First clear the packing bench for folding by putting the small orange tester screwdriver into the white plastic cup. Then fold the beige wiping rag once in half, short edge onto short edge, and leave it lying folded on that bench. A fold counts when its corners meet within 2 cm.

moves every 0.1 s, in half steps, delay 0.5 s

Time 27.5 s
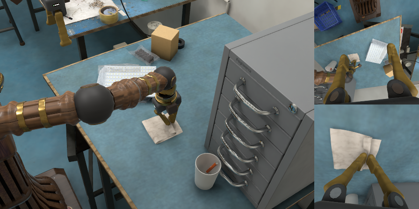C546 R515721445512599507589486543002e462635385 L434637455500600500449500586100e380597506

hold
hold
hold
R492470494
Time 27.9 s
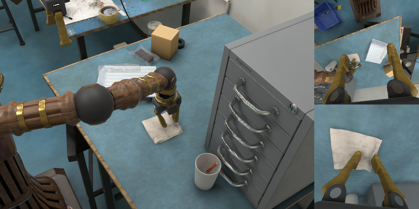C546 R515721445512599507589486543048e462635385 L434637455500600500449500586100e380597506

R487442492
R484412491
R483400489
R483392489
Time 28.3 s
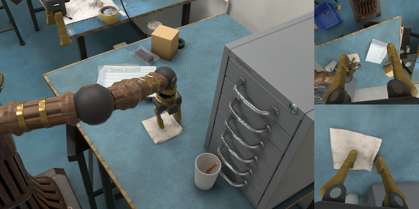C546 R515721445512599507589487543050e462635385 L434637455500600500449500586100e380597506

R482394490
R484408491
R487430492
R491458493
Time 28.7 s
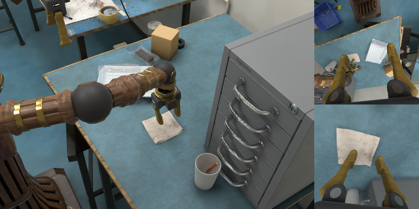C546 R514710444512599507589486543050e461627380 L433637455500600500449500586100e380597506

hold
hold
hold
hold
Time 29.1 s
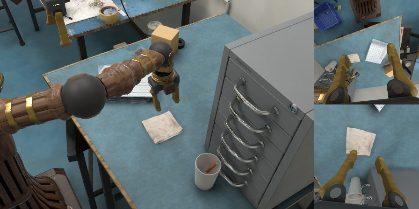C546 R512693443512599507589486543050e459619376 L433637455500600500449500586100e380597506

hold
hold
R495498498
hold
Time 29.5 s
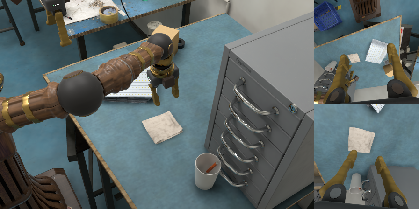C546 R511689442512599507589486543050e458618376 L434637455500600500449500586100e380597506

hold
hold
hold
hold
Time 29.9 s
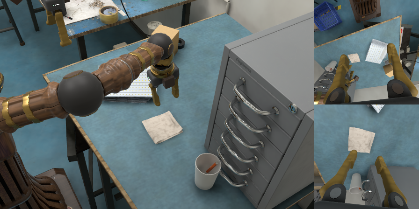C546 R511689442512599507589486543050e458618376 L434637455500600500449500586100e380597506

hold
hold
hold
hold
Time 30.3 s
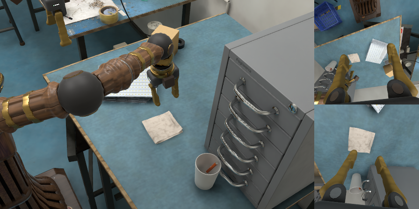C546 R511689442512599507589486543050e458618376 L434637455500600500449500586100e380597506

done
